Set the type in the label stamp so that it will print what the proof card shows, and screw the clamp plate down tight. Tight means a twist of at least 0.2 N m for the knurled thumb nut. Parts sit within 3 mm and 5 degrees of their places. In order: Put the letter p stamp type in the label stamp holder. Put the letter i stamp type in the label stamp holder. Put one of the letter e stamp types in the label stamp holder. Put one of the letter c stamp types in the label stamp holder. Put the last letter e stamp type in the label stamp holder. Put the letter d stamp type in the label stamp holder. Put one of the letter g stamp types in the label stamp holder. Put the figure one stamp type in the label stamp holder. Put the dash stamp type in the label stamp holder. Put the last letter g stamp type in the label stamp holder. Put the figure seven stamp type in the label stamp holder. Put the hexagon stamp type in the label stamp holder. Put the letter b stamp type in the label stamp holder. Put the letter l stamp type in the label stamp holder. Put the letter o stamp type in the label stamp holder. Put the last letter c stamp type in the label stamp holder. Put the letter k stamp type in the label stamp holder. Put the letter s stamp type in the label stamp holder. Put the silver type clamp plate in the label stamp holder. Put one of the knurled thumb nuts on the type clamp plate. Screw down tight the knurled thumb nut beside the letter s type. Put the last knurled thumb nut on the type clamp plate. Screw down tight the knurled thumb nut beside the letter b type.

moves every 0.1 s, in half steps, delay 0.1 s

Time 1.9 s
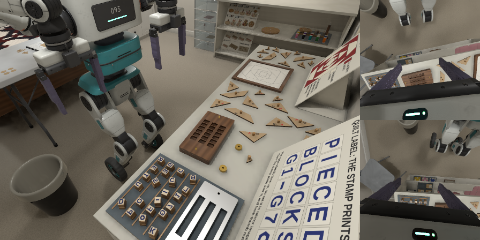C542 R425594382501600504564496577128e351515392 L489589439500600501562499578128e513527509

hold
L502500504
L505500511
L510500524
L517500539
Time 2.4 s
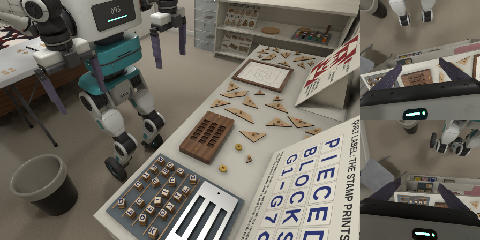C542 R425594382501600504564496577128e351515392 L490589441500600501562499578128e514527510

L522500552
L527502563
L531502574
L534502583
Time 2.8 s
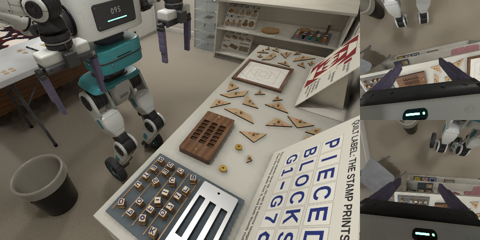C542 R425594382501600504564496577128e351515392 L495590453501600501562499578128e519527521

L536502591e520504593
L539500598
L540498599
L540500599
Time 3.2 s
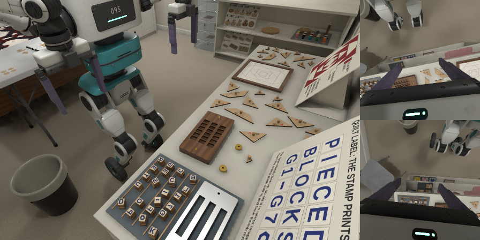C542 R425594382501600504564496577128e350515392 L504590474501600500562499578128e524529542

L539500598
L536498599e487520598
L535498596
L536500591
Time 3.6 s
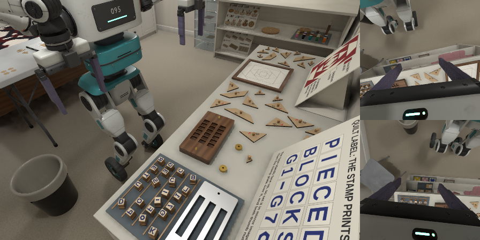C542 R425594382501600504564496577128e350515392 L512589496500600500562499578128e524535565

L534500583
L532498576
L528498564
L524500553
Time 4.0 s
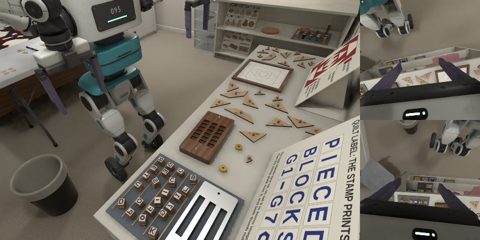C542 R425594382501600504564496577128e350515392 L519589514500600501562499578128e518542583

L518500540
L512498525
L505498513
hold
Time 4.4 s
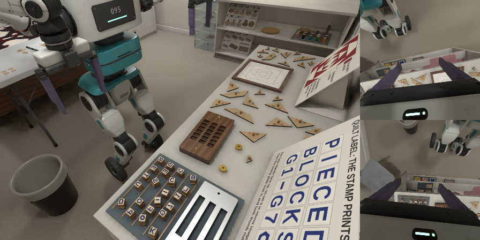C542 R425594382501600504564496577128e351515392 L523589522500600501562499578128e515546591

hold
hold
B504500500
B513500500
B526500500
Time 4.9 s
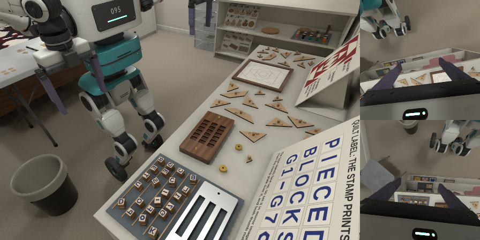C542 R426594382501600504564496577128e352515390 L523589521501600501562499578128e516546589

B538500499
B548500499
B556500500
B560500500
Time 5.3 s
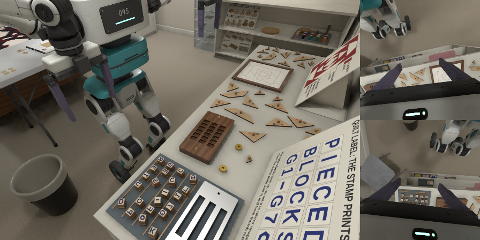C542 R437594372501600504564496577128e363515382 L535589511501600501562499578128e527546580

B561500499
B560500499
B556500499
B549500500
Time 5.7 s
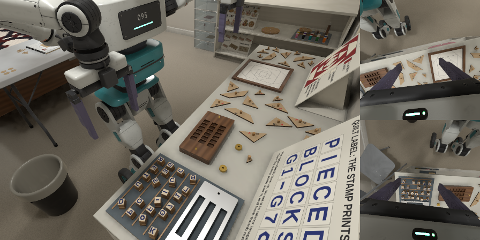C542 R461594353501600504564496576128e389515361 L559589492500600501563499578128e554546559

L499500502 B540500500
B528500500
B516500500
hold
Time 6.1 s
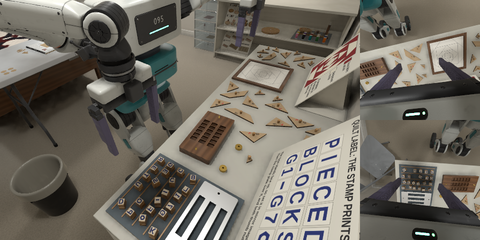C542 R473594343501600505564496576128e398515353 L571589482500600502563499578128e563546551

hold
B500500500
hold
R499500494500502500500
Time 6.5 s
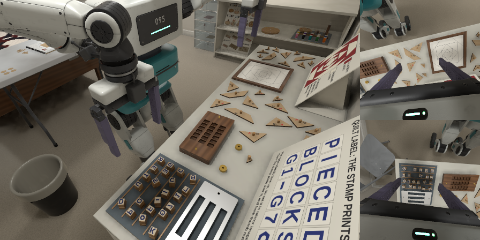C542 R474594343501600504564496576128e399515352 L572589482500600501563499578128e564546551

R491498491500506500500
R486498488498510499500
R484498481498514499500e483502507
R480498476500518497500
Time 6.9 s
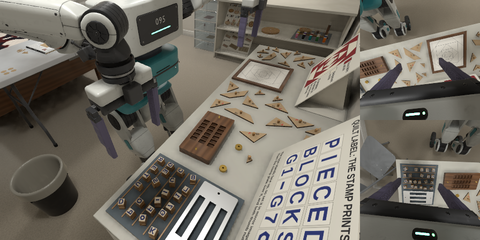C542 R472594341502600504568496574128e398516352 L572589482500600501563499578128e564546550

R476496476498522496500e474504509
R472498473498524496500
R469500471498526496500e470510511
R465504470500528497500
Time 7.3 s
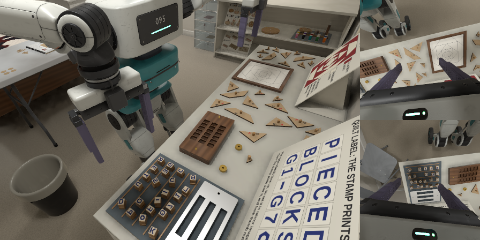C542 R468593335505600502579495562128e392518354 L572589482500600501563499578128e564546550

R462504471501530496500e468516511
R462508471502532494500
R461512473502534494500
R461516475503534495500
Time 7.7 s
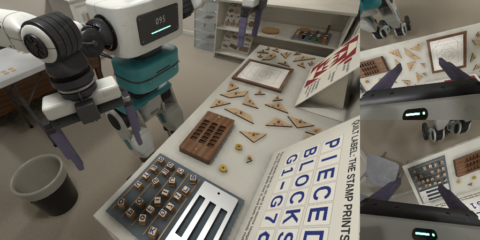C542 R460594328510599501590490542128e384522357 L572589482500600501563499578128e564546550

R466520479505534496500e473532508
R468526483508534496500e473538503
R473530486509532494500e474542502
R478534490509532494500e478544500
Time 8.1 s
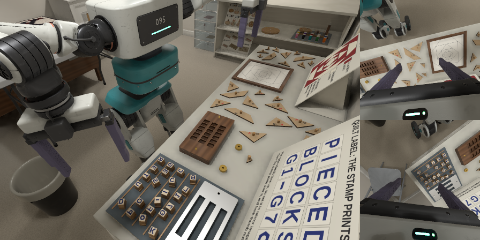C542 R451599323516599503598484512128e375533359 L572589481500600501563499578128e564546550

R485538494510530497500e485548497
R492538497510528497500e490548493
R498540499511526498500e494548491
R507540500511524498500e501546488
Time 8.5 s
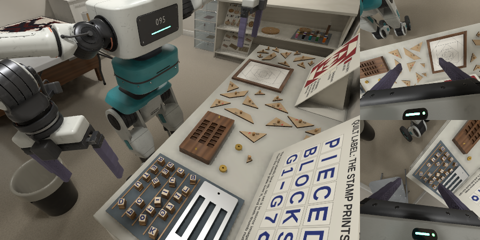C542 R449608321521598506597480488128e372543358 L572589482500600501563499578128e564546550

R510540502510522500500e506546485
R517536504509520501500e509540484
R521534505509518501500
R522532503508518503500e518532481
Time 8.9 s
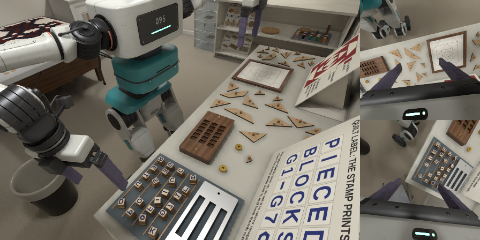C542 R451615321523597510594481472128e374550355 L572589481500600501563499578128e564546550

R523528502507516505500
R525522503504512505500
R524520500503512507500
R523516499500512507500e527510480
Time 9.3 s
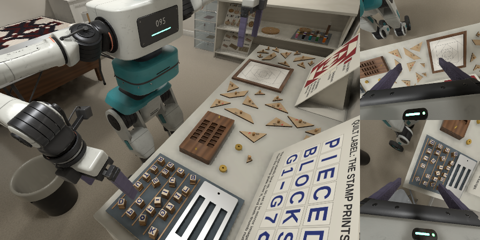C542 R456622322521597512591486460128e378556351 L572589482501600501563499578128e565547550

R521512495499510509500e525500481
R519508494497510508500
R516508491494510508500e522496486
R512504489494508508500e521490488 Le502508497
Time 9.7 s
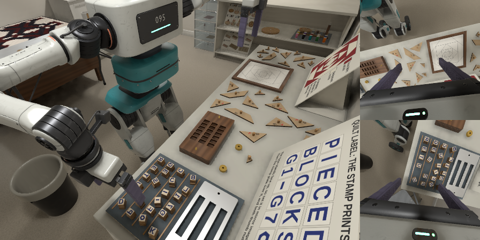C542 R461625321516598510588491452128e384558347 L572589482500600502563499578128e564545551

R512500489495508507500
R508498489493508507500e517490490
R504498491494508508500 Le497500498
R504496488494508505500e513486492
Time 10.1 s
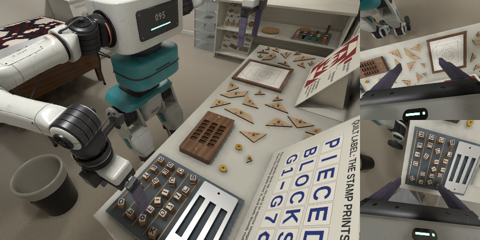C542 R463625318510599505585495447128e389556344 L572589482500600502563499578128e565545551

R504496488494506505500 Le500506497
R502492490495504504500e508480496
R497498493498504503500 Le500508497
R500494493496502502500e506484499
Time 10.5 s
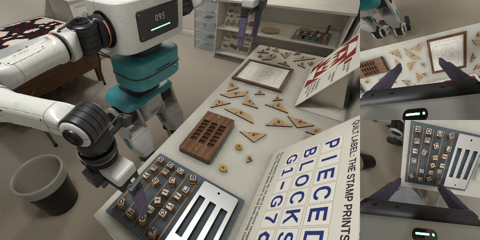C542 R464624315506600501582496443128e392554342 L572589481501600501563499578128e565545551

R500502497 Le500506497
Re503490500
R499502502500502500500 Le500508497
R500498500e499492502
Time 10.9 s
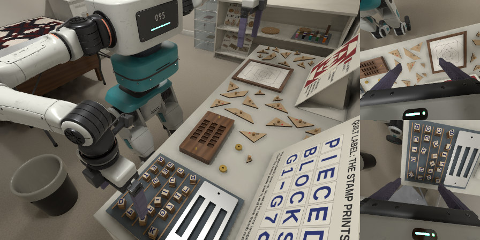C542 R464624315504600499582496442128e392553342 L572589482500600502563499578128e565545551

Le500506497
hold
hold
R500498500500500500460
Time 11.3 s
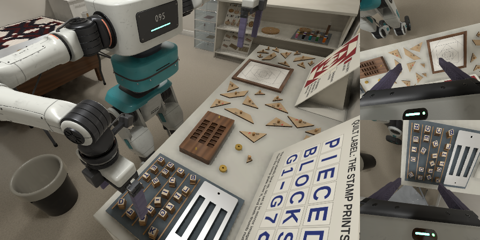C542 R464624315505600499581496442128e392555342 L572589481500600501563499578128e565546550

R500506500500500500460
R500512500500500500460
R500520500
R500528500
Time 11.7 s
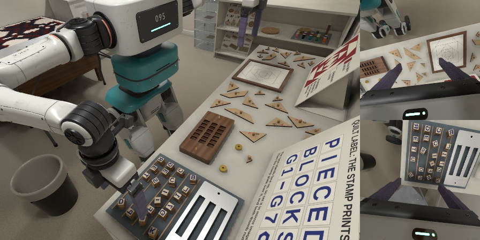C542 R464625315504600499581496442127e392555342 L572589482500600501563499578128e565546550

R500534500500500500460
R500538500500500500460
R500540500500500500460
R500538500500500500460
